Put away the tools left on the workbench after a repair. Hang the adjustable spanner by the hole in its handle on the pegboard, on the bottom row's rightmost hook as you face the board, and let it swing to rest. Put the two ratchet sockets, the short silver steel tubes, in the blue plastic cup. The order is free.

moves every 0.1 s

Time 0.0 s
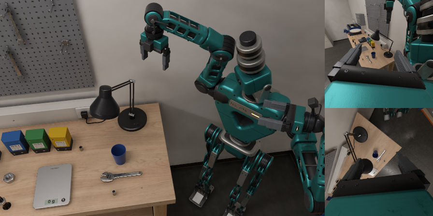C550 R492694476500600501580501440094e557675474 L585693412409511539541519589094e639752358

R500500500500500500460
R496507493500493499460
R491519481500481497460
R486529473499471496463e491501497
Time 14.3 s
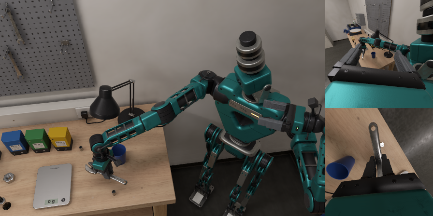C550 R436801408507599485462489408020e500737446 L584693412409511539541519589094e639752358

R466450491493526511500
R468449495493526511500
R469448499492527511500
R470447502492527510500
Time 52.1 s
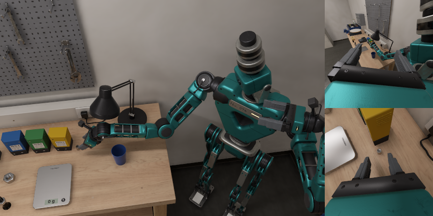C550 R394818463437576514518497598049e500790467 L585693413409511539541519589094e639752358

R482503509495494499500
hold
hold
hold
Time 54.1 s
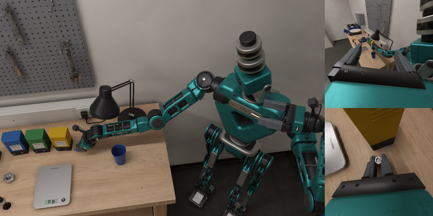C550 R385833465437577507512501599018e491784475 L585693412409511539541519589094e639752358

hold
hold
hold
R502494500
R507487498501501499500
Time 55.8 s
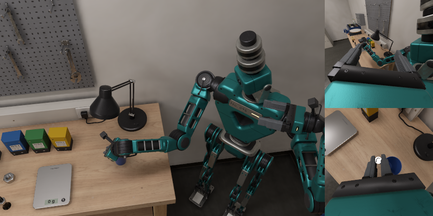C550 R433798438450577539542482589016e521789446 L585693412409511539541519589094e639752358

R540510514486510502500
R527515518487508500500
R513512513492505499500
hold
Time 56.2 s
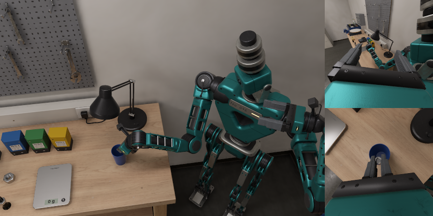C550 R449803444453583529554501584016e533796447 L585693413409511539541519589094e639752358

hold
hold
R495508503497500496500
R491517506494500491500
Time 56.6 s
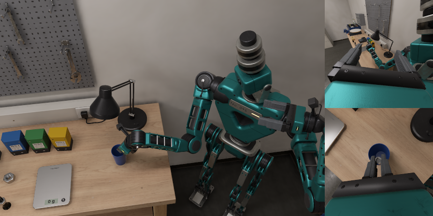C550 R448804445455585528554501584016e532795447 L585693412409511539541519589094e639752358

R491520507493499489500
R493519506493499490500e485498504
R495518503493500491500e486498505
R497518502493500491500
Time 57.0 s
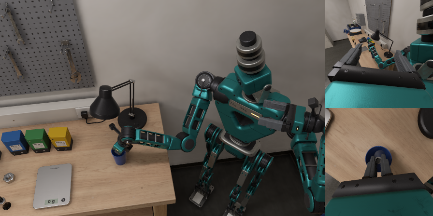C550 R445813447470593519554501584016e526794448 L585693412409511539541519589094e639752358

R498517501494500492500
R499515500495500493500
R499514500496500494500
R499514500496500494500
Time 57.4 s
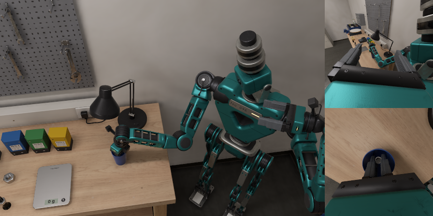C550 R444819448480597512554501584016e522793449 L585693412409511539541519589094e639752358

R500509500
hold
R501500500500500500500
hold
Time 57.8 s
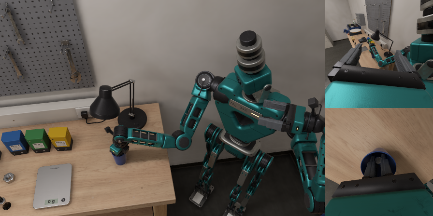C550 R444822448484598509554501584016e521792450 L585693412409511539541519589094e639752358

R500500500500500500515
R500500500500500500506
hold
hold
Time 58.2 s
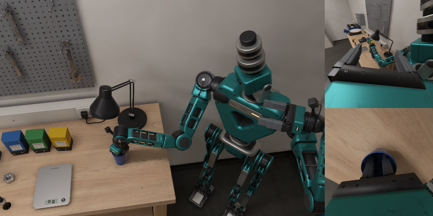C550 R444822448484598509554501584022e521792450 L585693412409511539541519589094e639752358

R499498500501500501500
R500486499504500505500
R501474498507500511500
R503470497509500514500
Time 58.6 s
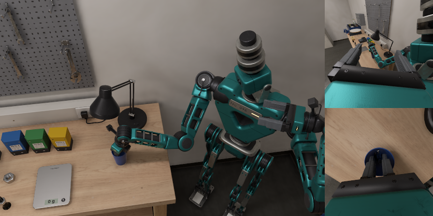C550 R444815447473595516554501584022e524793448 L585693412409511539541519589094e639752358

R505471496510500514500e516507497
R510471493510500515500e518508498
R514473491510500514500
R510483493506500508500
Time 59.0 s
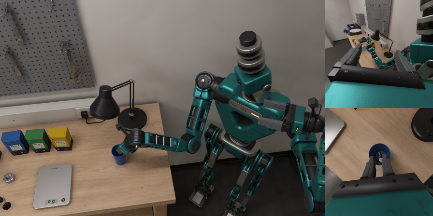C550 R449803444454584529553501585022e532796447 L585693412409511539541519589094e639752358

R503495498
hold
R499501500500500500500
R500500500
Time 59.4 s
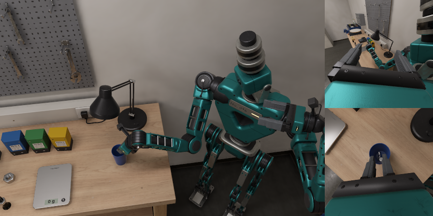C550 R449802444453583529554501584022e533796447 L585693412409511539541519589094e639752358

R500499499500499501540
R498493493501494503540
R496486487502488505540
R496482485502486505540
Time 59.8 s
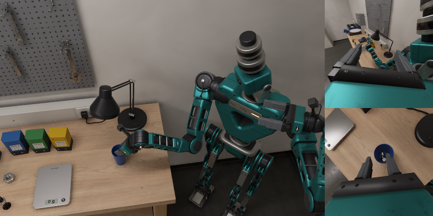C550 R448798440446580524543502590045e534796447 L585693412409511539541519589094e639752358

R497482485502485506540
R496483484502485506540e500503503
R496483484502486506535e495505507
R496483485502486506500e491506509
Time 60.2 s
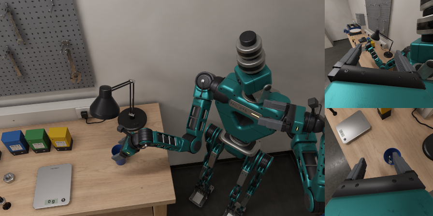C550 R446790433434574513522502598081e533797448 L585693412409511539541519589094e639752358

R496485487502486505500e493504506
R497490492502491503500e497501502
Re499500501
hold
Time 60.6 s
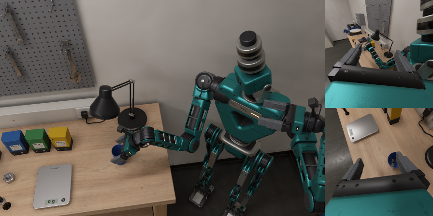C550 R445786430430571508511500599094e531798449 L585693412409511539541519589094e639752358

R500501500
hold
hold
hold
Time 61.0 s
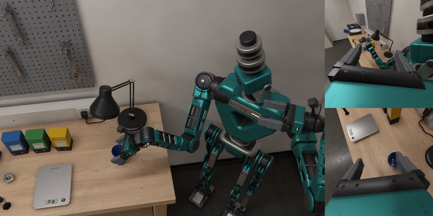C550 R445787430430571508511500599094e531798449 L585693412409511539541519589094e639752358

hold
hold
hold
hold
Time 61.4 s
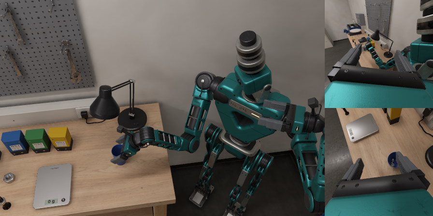C550 R445787430430571508511500599094e531798449 L585693412409511539541519589094e639752358

done
